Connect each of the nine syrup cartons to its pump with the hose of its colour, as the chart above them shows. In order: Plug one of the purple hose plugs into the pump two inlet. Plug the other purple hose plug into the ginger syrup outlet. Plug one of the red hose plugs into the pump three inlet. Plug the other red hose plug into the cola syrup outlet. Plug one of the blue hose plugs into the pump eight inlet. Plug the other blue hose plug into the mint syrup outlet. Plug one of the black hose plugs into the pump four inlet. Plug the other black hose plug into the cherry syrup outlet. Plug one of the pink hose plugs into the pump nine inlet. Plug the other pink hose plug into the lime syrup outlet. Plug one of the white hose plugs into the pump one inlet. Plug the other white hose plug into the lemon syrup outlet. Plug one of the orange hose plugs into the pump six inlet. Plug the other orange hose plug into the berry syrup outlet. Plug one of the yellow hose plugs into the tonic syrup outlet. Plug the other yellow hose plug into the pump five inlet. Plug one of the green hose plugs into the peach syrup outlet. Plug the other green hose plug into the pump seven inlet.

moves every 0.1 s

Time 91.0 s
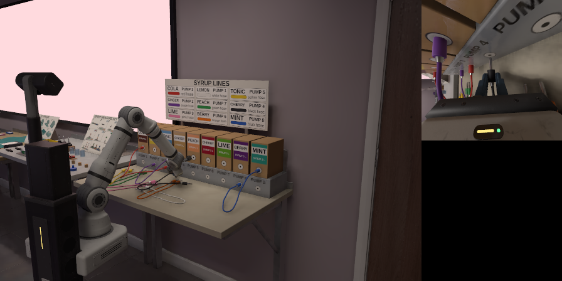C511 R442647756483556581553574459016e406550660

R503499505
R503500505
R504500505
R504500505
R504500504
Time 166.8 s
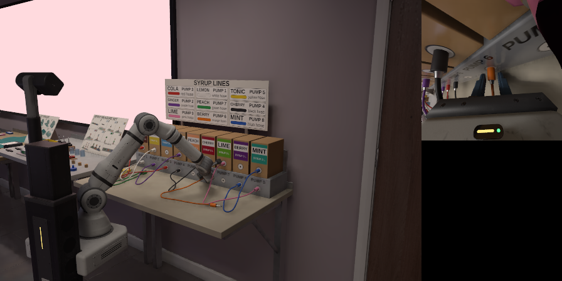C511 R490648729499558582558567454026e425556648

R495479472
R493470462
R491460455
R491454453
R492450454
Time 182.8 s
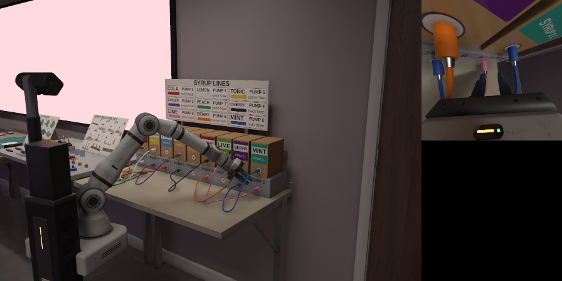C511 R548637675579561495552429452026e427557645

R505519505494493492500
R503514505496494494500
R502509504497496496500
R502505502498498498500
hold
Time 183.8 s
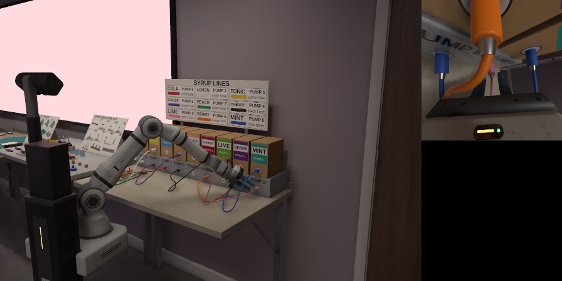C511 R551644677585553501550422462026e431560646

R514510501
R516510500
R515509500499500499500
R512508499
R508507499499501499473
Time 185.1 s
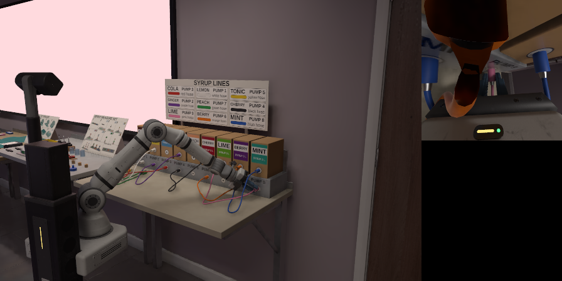C511 R556647678584554504551423461016e435564646

R501501500504500506500
R502500501503500505500
R503500503
R504500504500500500500
R505500505
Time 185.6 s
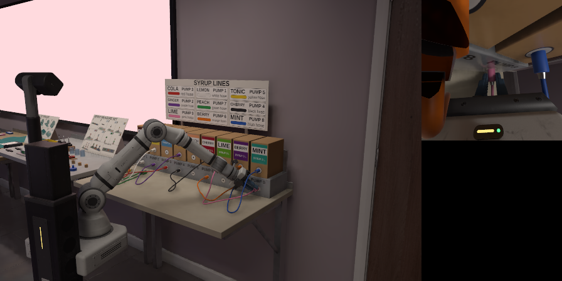C511 R556647678581559506555428458016e435564646

hold
R504500505
hold
hold
R502500502
R500500499
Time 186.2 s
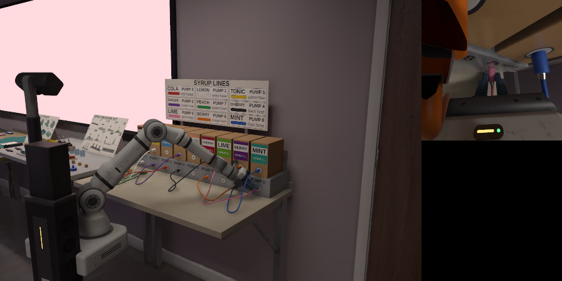C511 R556647678581559506555428458016e435564646

hold
hold
R500499499
hold
hold
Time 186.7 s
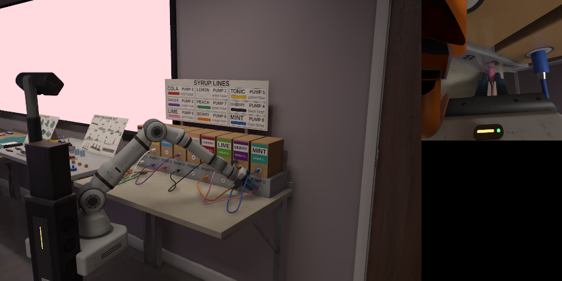C511 R556647678581558506555428458016e435564645

R500499499500500500511
hold
hold
hold
hold
hold
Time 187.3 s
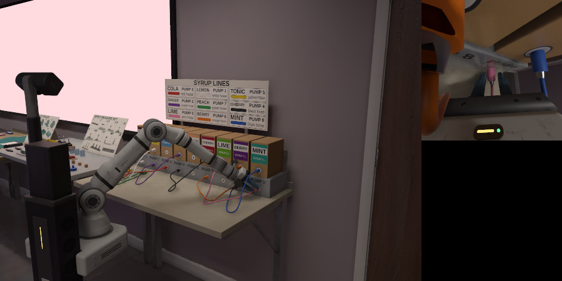C511 R556647678581559507556428458027e435564645

R494496498
R486490496
R472478492
R460469491
R450461493
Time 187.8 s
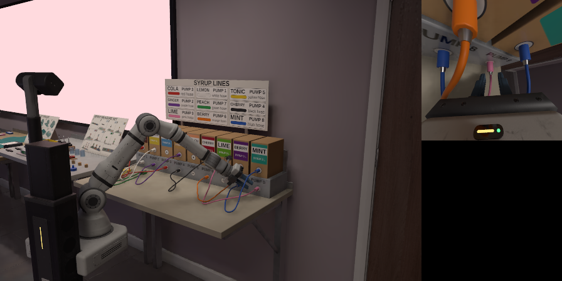C511 R546639675581558507555428458027e426555642

R445457497
R443456503500500501500
R442457508
R442459514
R441461518
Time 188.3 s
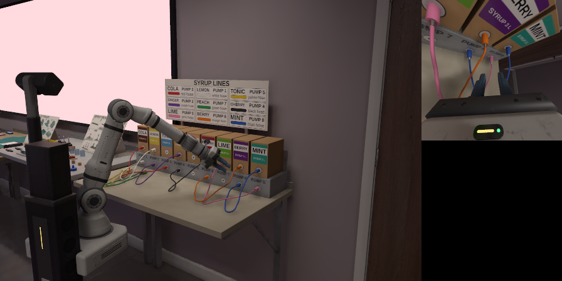C511 R517617677581558507555428458027e398539635

R441464522500500502500
R440467525501499503500
R440471529502498503500
R439474532503497504500
R438478534503497505500
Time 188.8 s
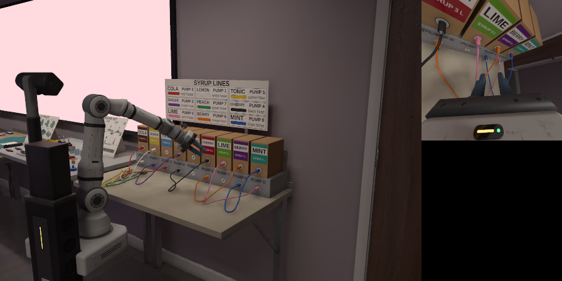C511 R486601690579561510559431458027e376534626

R438481536503497506500
R437485538504496507500
R437488540505495508500
R437492541505495508500
R437495542505495508500
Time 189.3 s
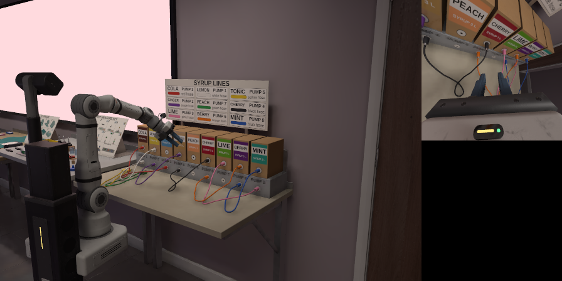C511 R455593709571568519568441457027e368533620

R437499543505495509500
R436502543505494510500
R436507543505494510500
R437510543505494510500
R438514543505494511500
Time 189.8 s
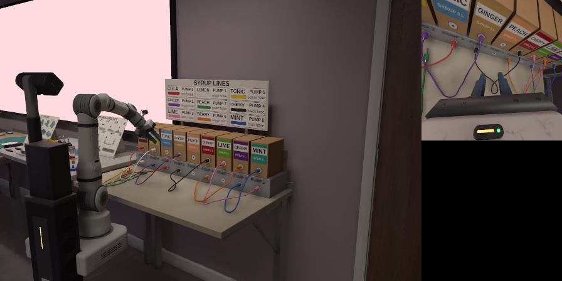C511 R423595730558575531580455459027e369533624

R438516544505493511500
R439520544504493511500
R440524543504493511500
R441528542504494512500
R442531542505494512500
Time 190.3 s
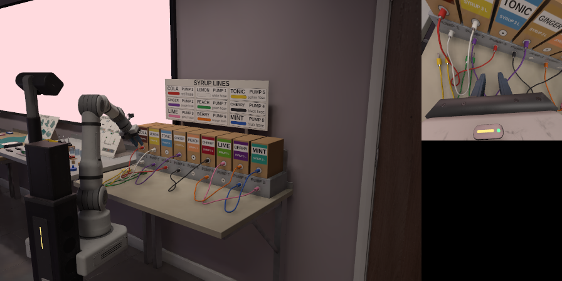C511 R393606752540582542590474465027e368535638

R444535541504493512500
R447539540504493511500
R450543538504494511500
R453546537503494511500
R460548534502495509500
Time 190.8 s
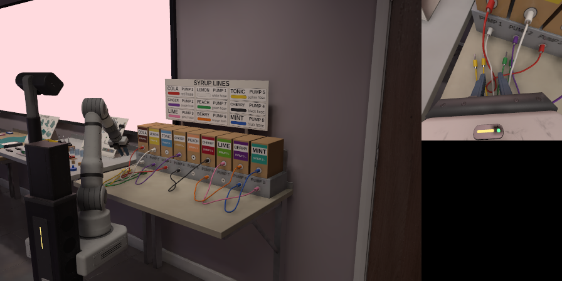C511 R367626772519585550596493474027e364541657

R469547529502496507500
R480536521
R491524514
R497511507501499501500
hold
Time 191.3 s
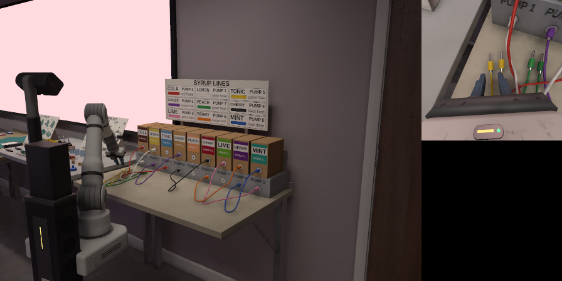C511 R359642781512585552597500477027e362548670

R500500500
hold
hold
hold
R500503502
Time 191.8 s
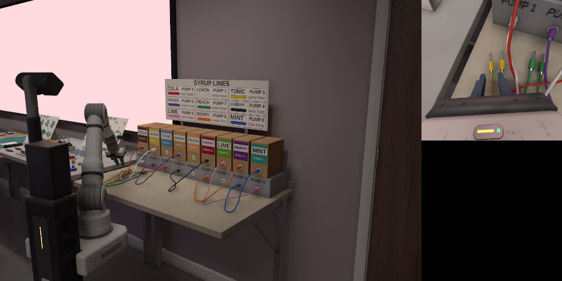C511 R359642781512585552597500478027e362548670

R500507505
R501515510499501501500
R502520513499502501500
R503523515499502500500
R503522514
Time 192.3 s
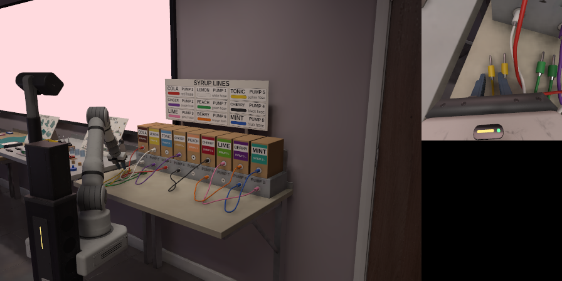C511 R359651787513585550597500476027e361552678

R502517511
R501511507
hold
R500502500
hold
R500500500500500500473
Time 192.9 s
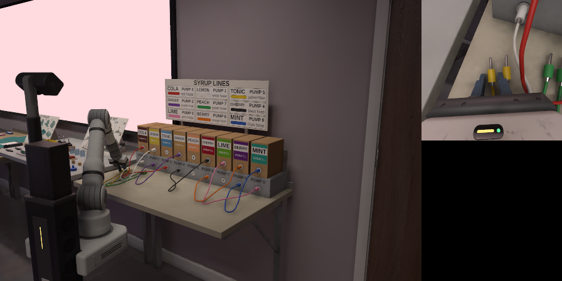C511 R360655790513585551597500475027e361556682

hold
hold
hold
hold
hold
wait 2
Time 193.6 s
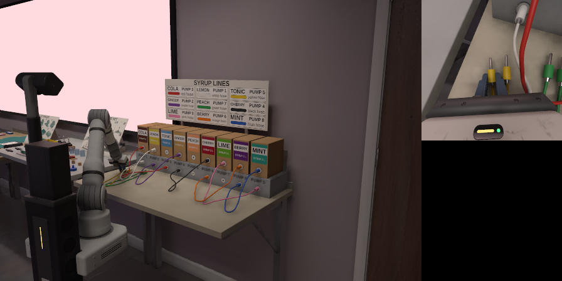C511 R360655790513585551597500475016e361556682

R500490497
R500479494500499500500
R499459487500498500500
R500443482501497500500
R501429477502496500500
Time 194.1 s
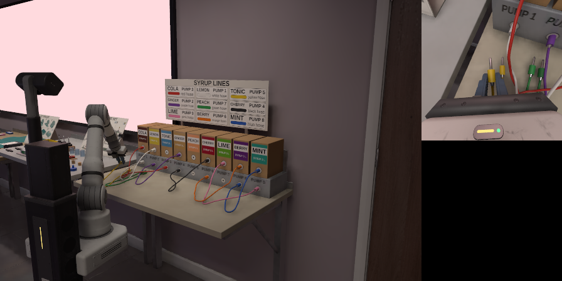C511 R360637784511585552598500479016e362549673

R503424474502494499500
R504423473502493499500
R505422472502493500500
R507422472503494500500
R509422472503494499500
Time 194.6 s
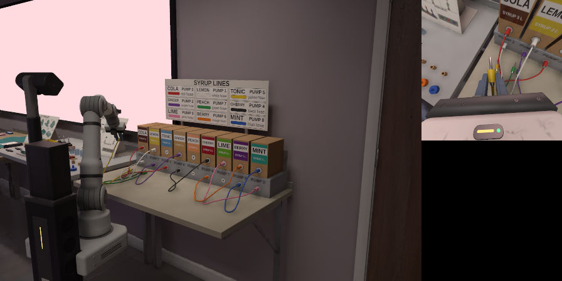C511 R362597770506582557599500490016e366537647

R512423474504495499500
R516423476505496500500
R522423478505498500500
R525424479505499499500
R527425480506500499500
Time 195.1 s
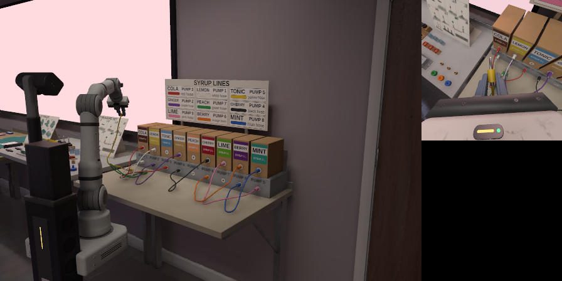C511 R372558758503577564600500495016e368534631

R528425480506500500500
R528424480506500500500
R529425480506501499500
R531428477505502499500
R535433472504502500500
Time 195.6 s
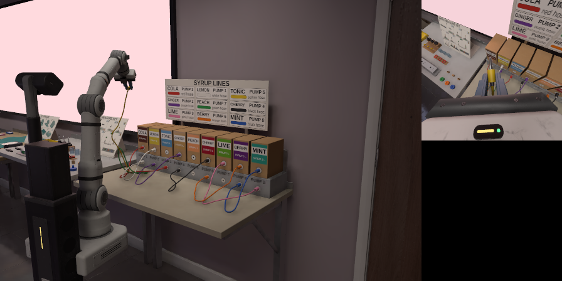C511 R387519747504570571600500494016e370534631

R543447463502505500500
R551464454499508500500
R553488446495512500500
R550513446491515501500
R531544457488515502500
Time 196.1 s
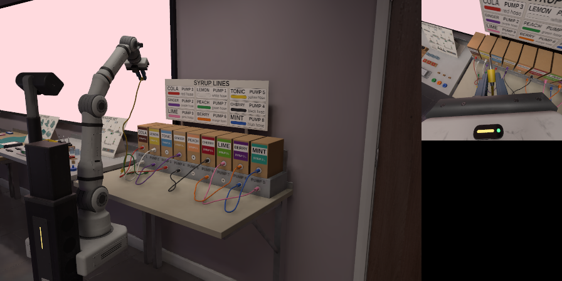C511 R411511722515574565597501476016e373534628

R512569472485515504500
R499583484484513505500
R495585491485512505500
R493583499488511505500
R492580509491511504500
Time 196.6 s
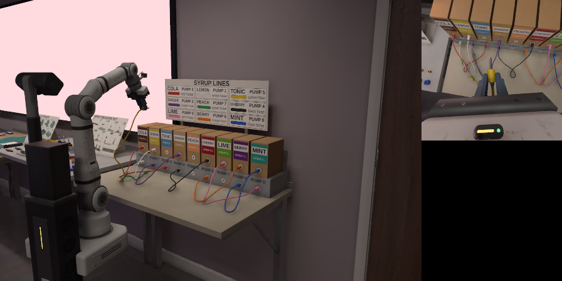C511 R410553716521588542590500455016e365534612

R494576524496510502500
R496571537500508500500
R497567546503507498500
R497565550504507498500
R499564552505506498500
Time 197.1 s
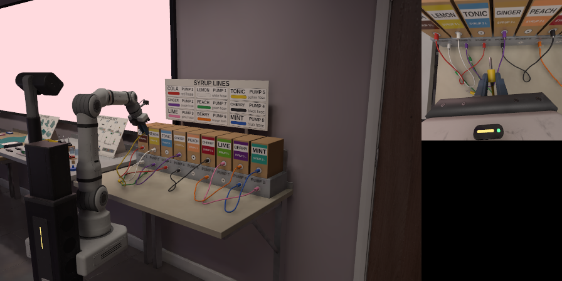C511 R408589737528588539582500443016e369533622

R503562553505506497500
R511559555504504498500
R519555556503503499500
R525549555
R526541549
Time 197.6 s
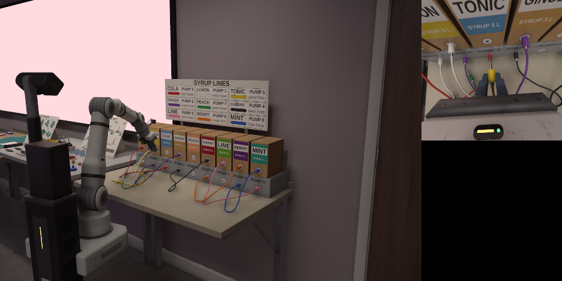C511 R416617764532585541579500438016e376539651

R521529536501500499500
R515518523
R508507511
hold
hold
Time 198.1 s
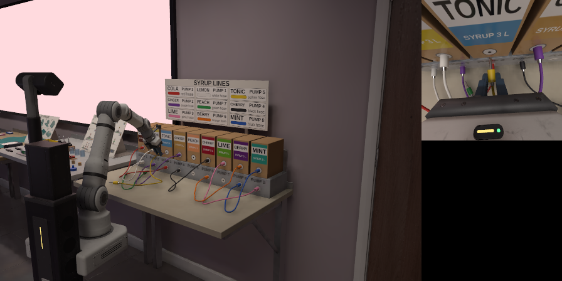C511 R421624772533585542579500438016e380544663

R500498500
hold
hold
hold
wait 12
R501499502498500501500
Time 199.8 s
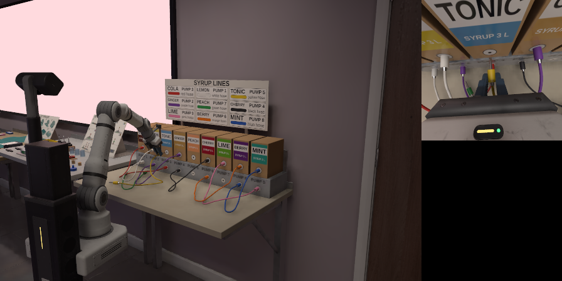C511 R421624773533585542579500438016e380544663

R502498503497500502500
R503499504497500503500
R504499504498500502500
R504499505
R503499505
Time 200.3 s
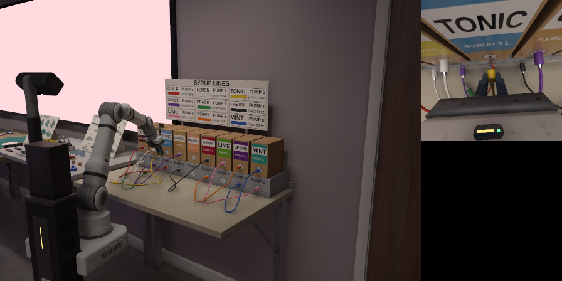C511 R423623775530587538579500438016e381546666

R503500504
R504500504
R504500505
R504499505
R504499505
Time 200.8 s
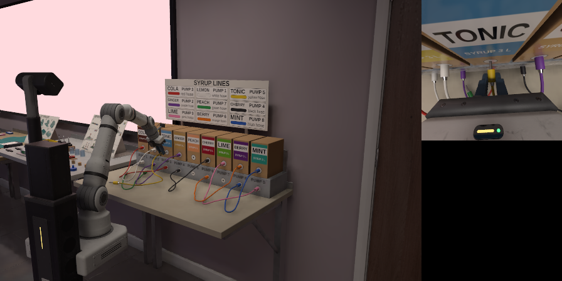C511 R425624777530587538579500438016e382548669

R504499505
R505499506
R505500506
R504500506500500500500
R505500507
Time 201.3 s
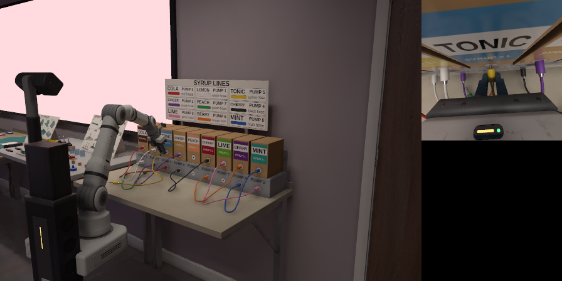C511 R426623779529588537579500438016e384549671

R506500508
R507500509
R508500510
R506500508
R504500505
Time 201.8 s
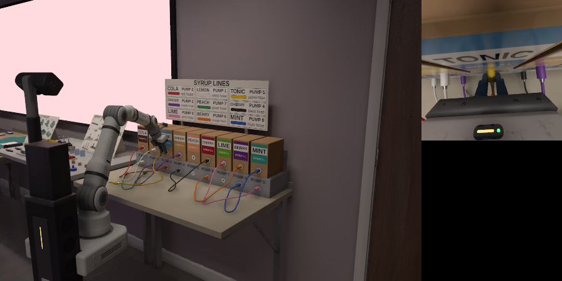C511 R428623781529588537579500438016e385551673

hold
hold
R501500501
R500500500
R500500499
hold
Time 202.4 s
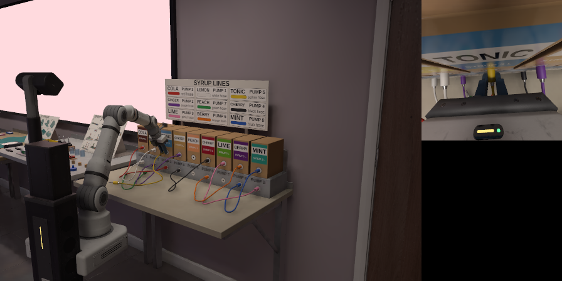C511 R428624781530588538579500438016e384550672

hold
R500499499500500500511
hold
hold
hold
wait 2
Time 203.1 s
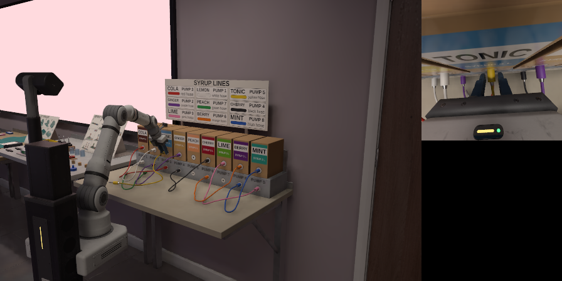C511 R428623781530588538579500438027e384550672

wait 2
R498493498
R494485493499500500500
R485473483499498500500
R477468473500494500500
R469473465501483500500
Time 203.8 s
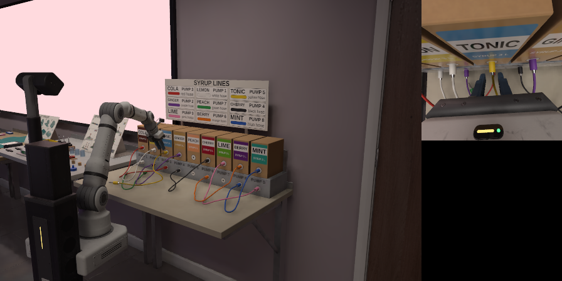C511 R422614775528588539581500441027e381545664

R465485463500472500500
R466497466500466500500
R469504469500465500500
R471508471500464501500
R471510472500464501500
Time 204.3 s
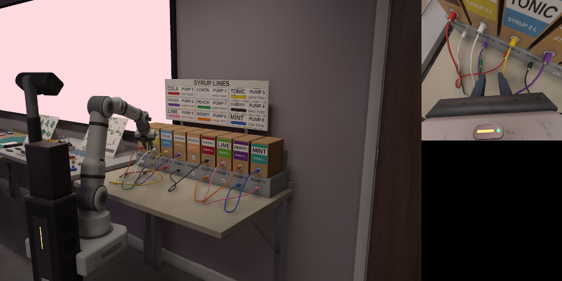C511 R406612757503587548600500493027e376537644

R471512472501465501500
R472513472501465500500
R473515472500465500500
R474517473500464500500
R474520473500464501500
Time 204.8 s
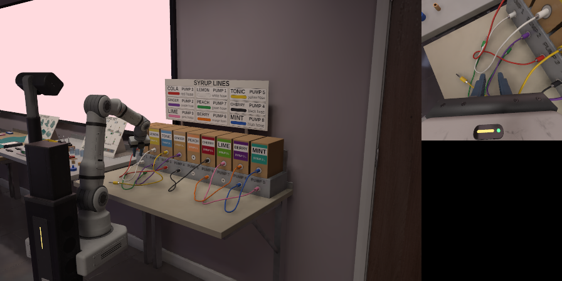C511 R391619743474587542585500553027e375535638

R474522473500465501500
R474524473500465501500
R473527474500465500500
R473532477500468500500
R474535481500472501500
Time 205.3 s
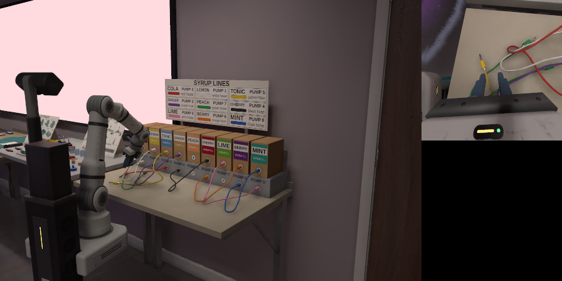C511 R377633730453586519539500592027e377537643

R480530488500482501500
R487521495
R494510498500498500500
hold
hold
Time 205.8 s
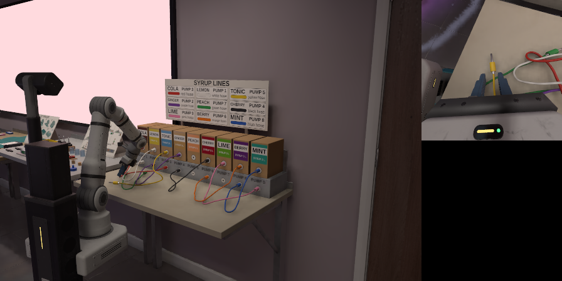C511 R371642726450586511522501597027e378538648

R500500500
hold
R498503501
R496508502
R492515504501498500500
R489521504501497500500
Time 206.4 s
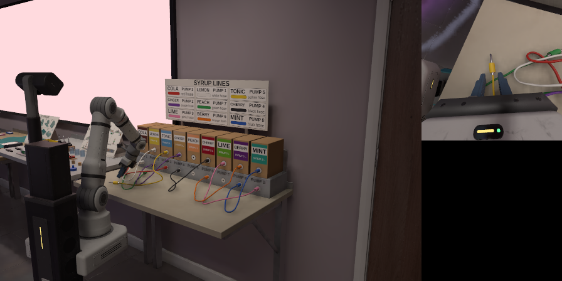C511 R370645727450586511522500598027e378539650

R487524504
R487523503500499500500
R489517502
R494510502
R497504501
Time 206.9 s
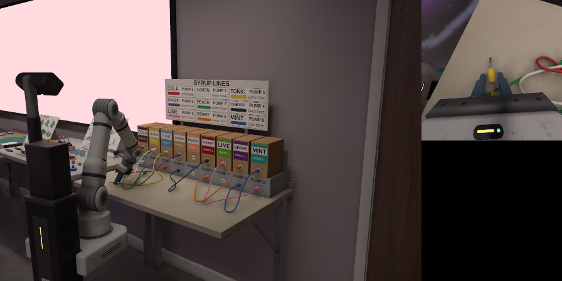C511 R364655729450586510519500598027e378541657

R499501500
hold
R500500500500500500473
hold
hold
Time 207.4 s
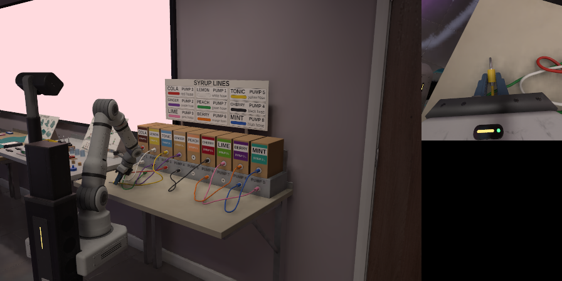C511 R364655729450586510519500598017e378541657

hold
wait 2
R502492498500502500500
R506481496500504500500
R514463490500510500500
R522451485500516501500
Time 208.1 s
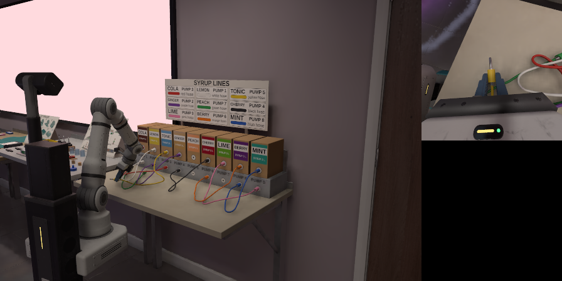C511 R367648727450586513526500596016e377539650

R535449478501524501500
R545455474500530501500
R550463472500533501500
R551468473500534500500
R552473475499535500500
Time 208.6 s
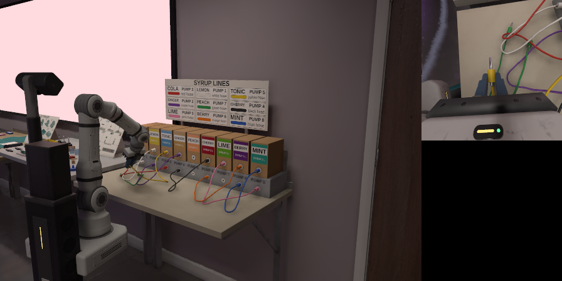C511 R388626715462584538571500571016e369533621

R553477479499535500500
R555484486498535499500
R557491494497535499500
R558497501497535499500
R559501504496535499500
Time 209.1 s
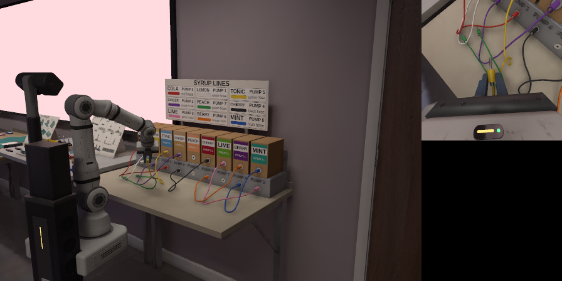C511 R416618708491586550599501517016e364533615

R559503506496535499500
R559506510497535500500
R559514521499533500500
R558523533501531499500
R552533546502526498500
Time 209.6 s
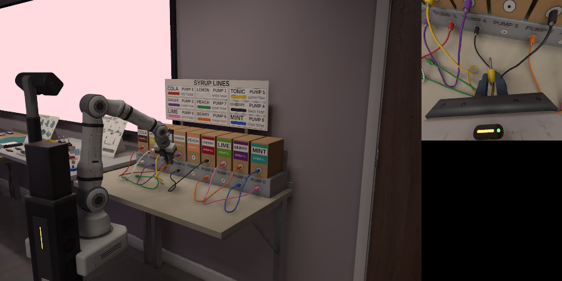C511 R446624716519588544591501459016e377534629

R543540552504521497500
R533547548504514497500
R525550538503508498500
R516541524502504498500
R509528514
